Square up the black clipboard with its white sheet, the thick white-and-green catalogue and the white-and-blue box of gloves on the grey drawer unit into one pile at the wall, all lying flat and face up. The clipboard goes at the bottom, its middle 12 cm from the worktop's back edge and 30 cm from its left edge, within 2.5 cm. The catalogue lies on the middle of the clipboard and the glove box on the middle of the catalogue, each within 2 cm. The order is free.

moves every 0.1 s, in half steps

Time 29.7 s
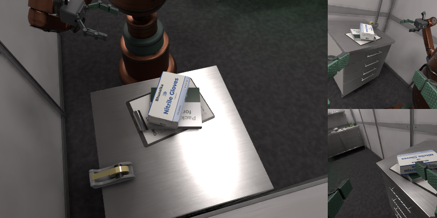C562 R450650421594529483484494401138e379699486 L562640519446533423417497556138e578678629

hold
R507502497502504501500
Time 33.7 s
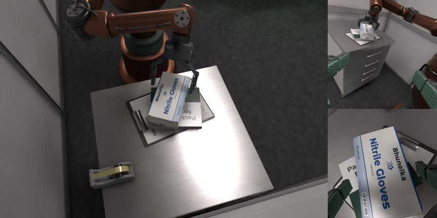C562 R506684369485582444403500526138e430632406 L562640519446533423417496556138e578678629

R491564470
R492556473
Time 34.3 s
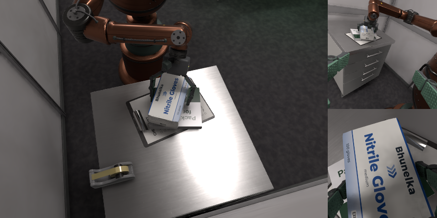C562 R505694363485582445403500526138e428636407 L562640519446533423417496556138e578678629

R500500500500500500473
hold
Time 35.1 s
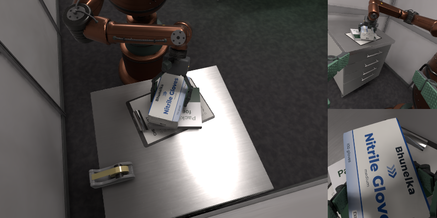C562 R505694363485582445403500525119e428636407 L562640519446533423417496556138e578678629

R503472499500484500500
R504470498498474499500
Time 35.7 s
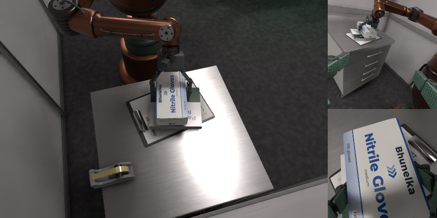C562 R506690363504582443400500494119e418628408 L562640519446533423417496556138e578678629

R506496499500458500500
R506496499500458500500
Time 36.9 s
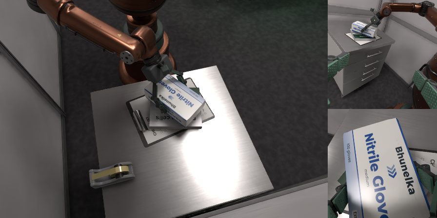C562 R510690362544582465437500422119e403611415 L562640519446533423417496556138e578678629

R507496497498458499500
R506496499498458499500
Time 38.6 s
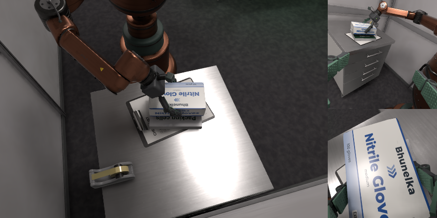C562 R513689361558582500501500400119e405630413 L562640519446533423417496556138e578678629

R500502500
R499512502
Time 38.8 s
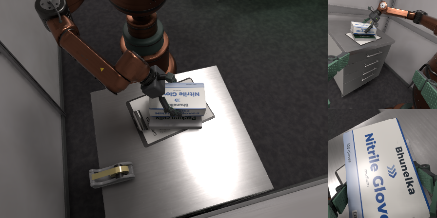C562 R513689361558582500501500400119e405630413 L562640519446533423417496556138e578678629

R497522501
R497524501
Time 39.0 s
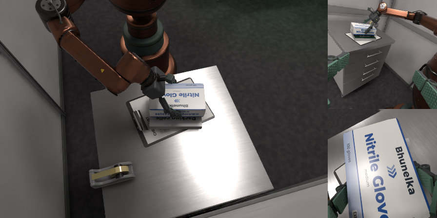C562 R513692361558582501501500400119e405632413 L562640519446533423417496556138e578678629

R497518501
R499510502499500502500
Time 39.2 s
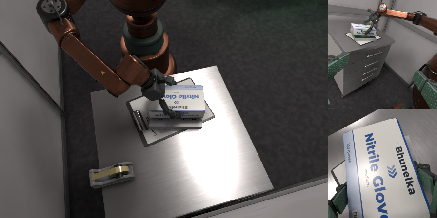C562 R512694361558582501501500400119e405633413 L562640519446533423417496556138e578678629

R499504502499500502519
hold
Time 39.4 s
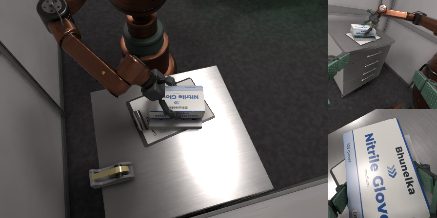C562 R512694361557582500501500400120e405633413 L562640519446533423417496556138e578678629

hold
hold
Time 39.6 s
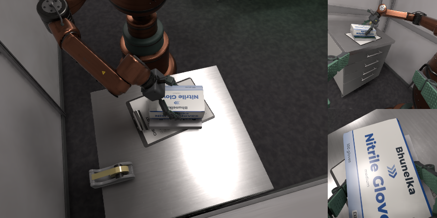C562 R512694361557582500501500400133e405633413 L562640519446533423417497556138e578678629

hold
hold
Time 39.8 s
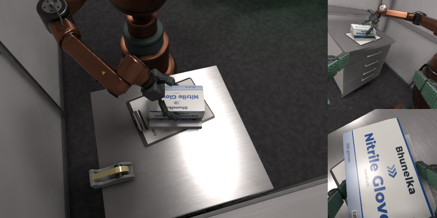C562 R512694361557582500501500400138e405633413 L562640519446533423417496556138e578678629

R497488501
R490464501
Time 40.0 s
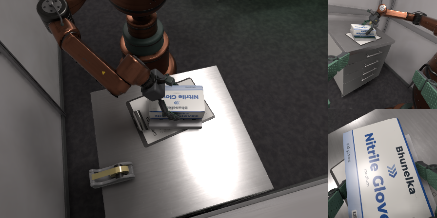C562 R512694361557582500501500400138e405633413 L562640519446533423417496556138e578678629

R482434502500504500500
R476412508500508500500
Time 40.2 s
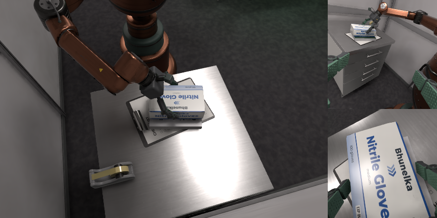C562 R511689361557582500500500400138e403629413 L562640519446533423417496556138e578678629

R484422516500518500500
R501452527500530500500
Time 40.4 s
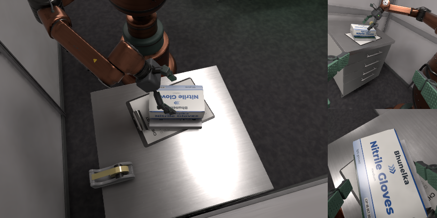C562 R509681362557582497495499400138e400621415 L562640519446533423417497556138e578678629

R515482534500538500500
R522496539500542500500
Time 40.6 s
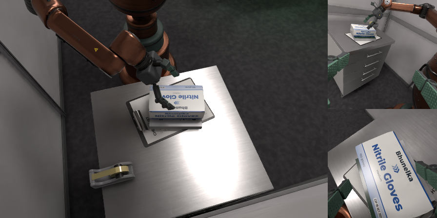C562 R510679365556582490483499402138e399613417 L562640519446533423417496556138e578678629

R524500540501544498500
R523500542503544499500
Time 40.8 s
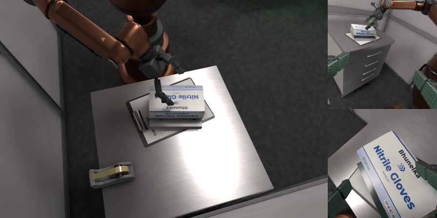C562 R512679368554582482469499405138e400604418 L562640519446533423417496556138e578678629

R522500539503544499500
R520500538500544500500
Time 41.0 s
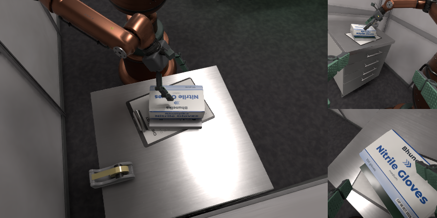C562 R514679372551582475456500410138e401602418 L562640519446533423417496556138e578678629

R520502535500544500500
R521500536500544500500
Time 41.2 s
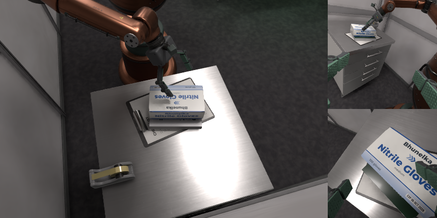C562 R516679376547582468443500418138e402605417 L562640519446533423417496556138e578678629

R521498536500546500500
R521498536500546500500
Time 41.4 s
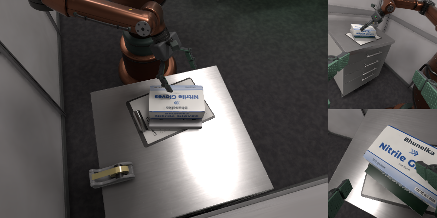C562 R518679379542582461432500426138e405611414 L562640519446533423417496556138e578678629

R521500536500546500500
R520500538499544502500
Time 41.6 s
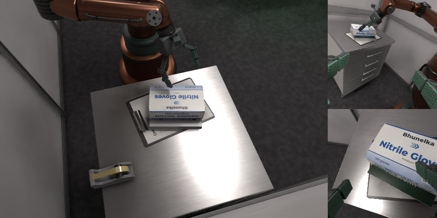C562 R520679382536582456422501437138e409617411 L562640519446533423417497556138e578678629

R520500538499544502500
R520500538501544503500
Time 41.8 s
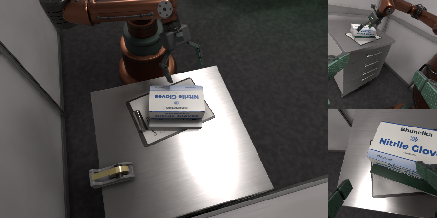C562 R522679386530582451414500449138e416624409 L562640519446533423417497556138e578678629

R520502538500546500500
R520506535500546500500
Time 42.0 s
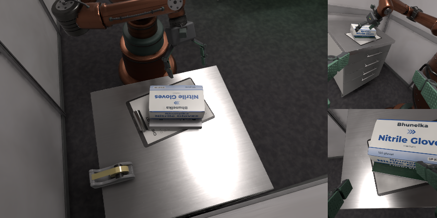C562 R524679389522582447407500462138e424630407 L562640519446533423417497556138e578678629

R514514529499544502500
R513522521501544503500
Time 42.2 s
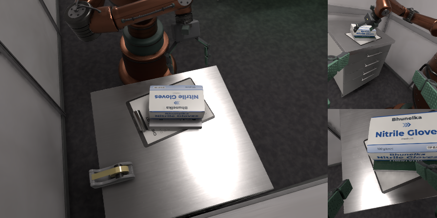C562 R526680392514582444403500476138e433634406 L562640519446533423417496556138e578678629

R508532510500544500500e575520500
R502546497500544500500e560502500
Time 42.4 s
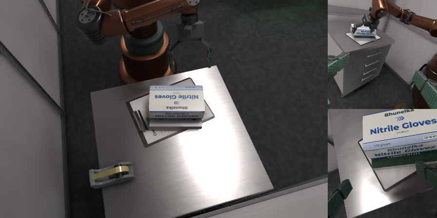C562 R527683393506582443400500490138e440638406 L562640519446533423417496556138e578678629

R497556483500544500500e544490499
R492564476500540500500e536496500
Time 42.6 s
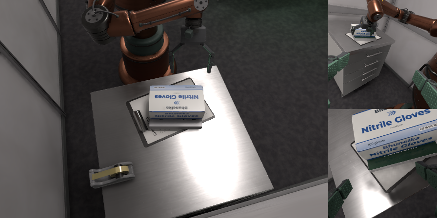C562 R527688392497582443400500505138e444637406 L562640519446533423417497556138e578678629

R492558476500534500500e531502501
R493546481500526500500e521506502
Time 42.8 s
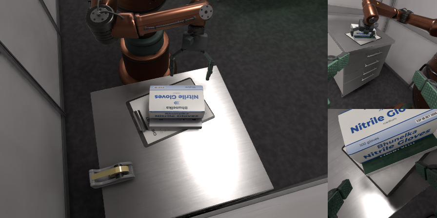C562 R526694390490582443401500517138e448637406 L562640519446533423417496556138e578678629

R495526489500516500500e513502502
hold
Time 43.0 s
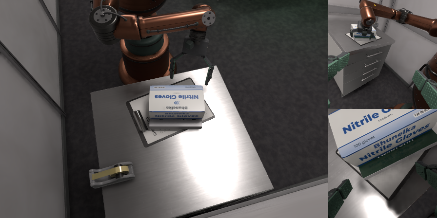C562 R526697388486582444403500523138e449637406 L562640519446533423417497556138e578678629

R498502499
hold
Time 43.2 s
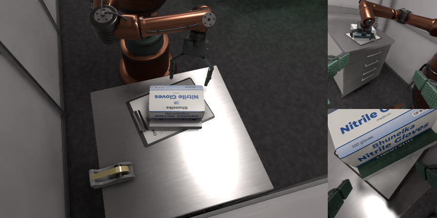C562 R525698388486582444403500524138e450637406 L562640519446533423417496556138e577678629

R500500500
hold
R498510496
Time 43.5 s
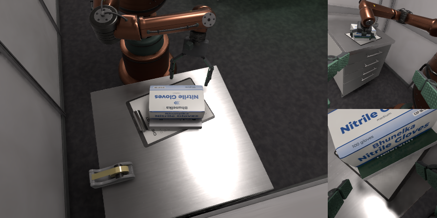C562 R525698388486582444403500524138e449637406 L562640519446533423417496556138e577678629

R495530489
R488542485
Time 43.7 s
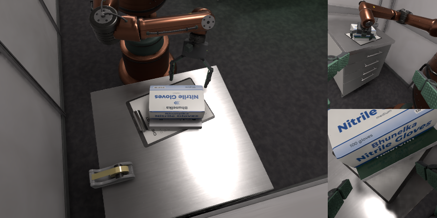C562 R525701387486582444403500524138e449638406 L562640519446533423417496556138e577678629

R483542486
R473526494501496498500
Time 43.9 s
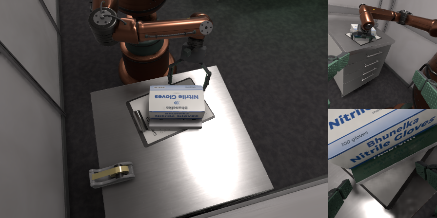C562 R523705386486582444403500524138e448639407 L562640519446533423417496556138e577678629

R461514508501488498500
R453502519498480499500
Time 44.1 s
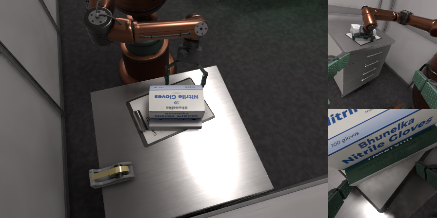C562 R520706386489582444402500519138e444639406 L562640519446533423417496556138e577678629

R448500527500474500500
R447500529500472500500
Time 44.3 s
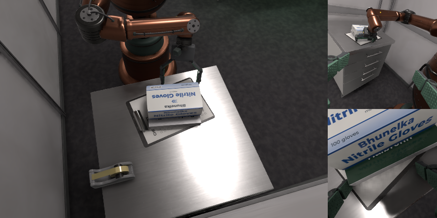C562 R515706389495582443401501510138e437636406 L562640519446533423417496556138e577678629

R445500528502472501500
R444500525500474500500
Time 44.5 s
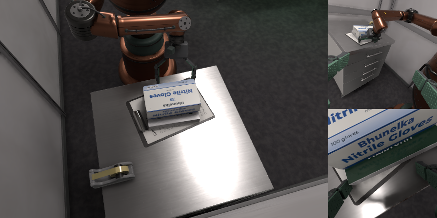C562 R510706392500582443400501501138e430632406 L562640519446533423417496556138e577678629

R444498522502474501500
R449498519502476501500
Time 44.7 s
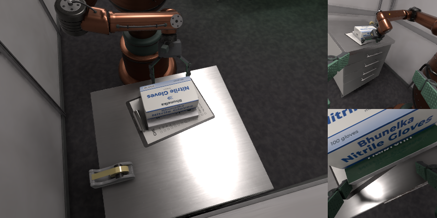C562 R505706394505582443400501492138e423628407 L562640519446533423417496556138e577678629

R458498513501482503500
R469500513499482502500
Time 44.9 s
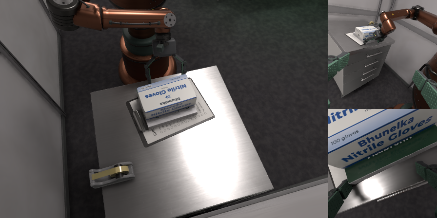C562 R501706395508582443401500486138e418623408 L562640519446533423417496556138e577678629

R483500518500480500500
R485500519500474500500
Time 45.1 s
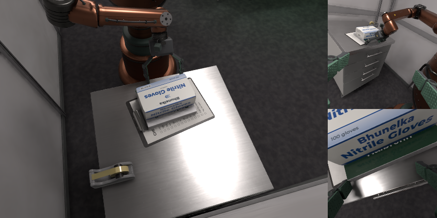C562 R500706397512582444402500479138e415620409 L562640519446533423417496556138e577678629

R477500513500468500500
R466502501500466500500
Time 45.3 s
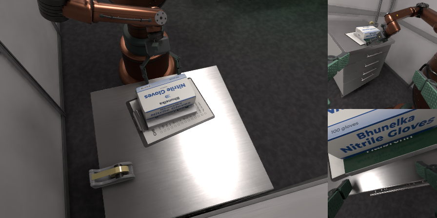C562 R497706398518582445405500469138e411616411 L562640519446533423417496556138e577678629

R456504487500472500500
R460506480501480498500
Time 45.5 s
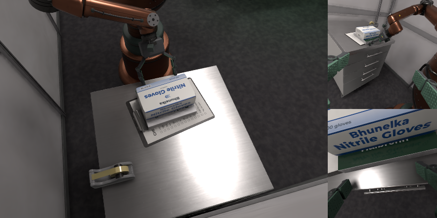C562 R493707396523581447408500461138e407609414 L562640519446533423417497556138e577678629

R474512485
R486512493502496501500
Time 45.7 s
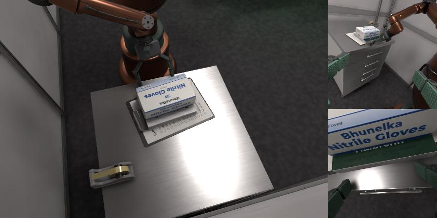C562 R491708395525582448409500458138e404604416 L562640519446533423417497556138e577678629

R494510498502498501500
hold
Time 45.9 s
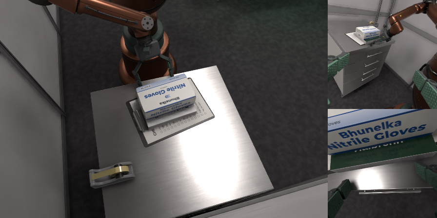C562 R491708395525582448410500457138e404604416 L562640519446533423417496556138e577678629

hold
R498504499
hold
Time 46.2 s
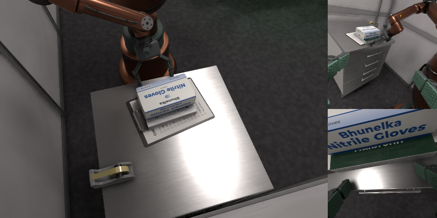C562 R491708395525582448410500457138e404604416 L562640519446533423417496556138e577678629

R503504492
R510502478
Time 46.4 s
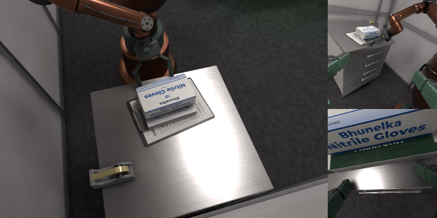C562 R491708394525582448410500457138e404604416 L562640519446533423417497556138e577678629

R516502462
R519504455
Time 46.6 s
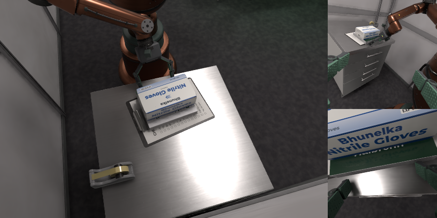C562 R492708391524582448409500457138e404605416 L562640519446533423417497556138e578678629

R520504449498502499500
R523504441498504499500
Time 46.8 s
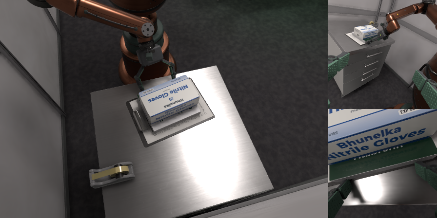C562 R494708387524582448409500458138e405606415 L562640519446533422417497556138e578678629

R524504425497506498500
R527504410497508498500
